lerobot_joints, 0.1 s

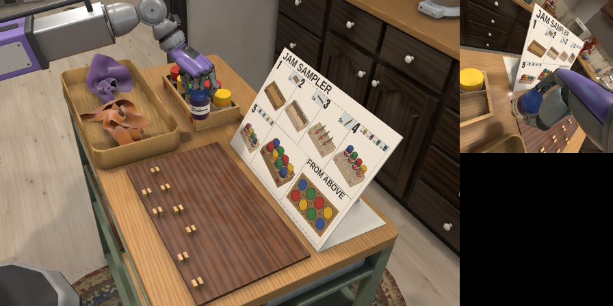R joints 27 100 136 -24 -71 41, 650 -372 169, 0 0 -100, 40 -91 0, 45, tips 16 15 122, 24 75 123, 7 75 123, -8 29 64, -17 31 56. Torso joints 640. Base. Camera 5 -1121 769, 55 55 -63, 71 -70 2
{"j1.pos": 27.0, "j2.pos": 100.2, "j3.pos": 136.2, "j4.pos": -23.8, "j5.pos": -71.4, "j6.pos": 41.0, "grip.pos": 48, "thumb_x.pos": 16.1, "thumb_y.pos": 15.3, "thumb_z.pos": 122.0, "index_x.pos": 24.1, "index_y.pos": 75.3, "index_z.pos": 123.0, "middle_x.pos": 6.6, "middle_y.pos": 75.1, "middle_z.pos": 123.4, "ring_x.pos": -7.7, "ring_y.pos": 29.0, "ring_z.pos": 64.0, "little_x.pos": -16.8, "little_y.pos": 30.7, "little_z.pos": 56.0, "t1.pos": 640.2, "forward.pos": 0.0, "left.pos": 0.0, "turn_left.pos": 0.0}

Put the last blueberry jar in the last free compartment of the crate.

{"j1.pos": 22.5, "j2.pos": 99.9, "j3.pos": 155.9, "j4.pos": -25.6, "j5.pos": -72.9, "j6.pos": 45.3, "grip.pos": 33, "thumb_x.pos": 17.3, "thumb_y.pos": 36.5, "thumb_z.pos": 116.9, "index_x.pos": 22.7, "index_y.pos": 63.0, "index_z.pos": 121.2, "middle_x.pos": 6.2, "middle_y.pos": 61.8, "middle_z.pos": 119.8, "ring_x.pos": -7.9, "ring_y.pos": 29.3, "ring_z.pos": 62.6, "little_x.pos": -16.3, "little_y.pos": 30.7, "little_z.pos": 56.6, "t1.pos": 640.3, "forward.pos": 0.1, "left.pos": -0.1, "turn_left.pos": 0.0}
